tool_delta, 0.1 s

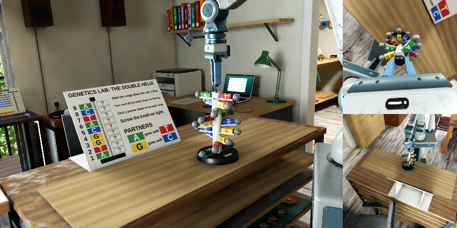R 144 118 995, 0 100 1, -13 -1 99, 27. Camera 401, -1 22 98, 100 6 0

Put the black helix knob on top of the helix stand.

R500500509500500500490
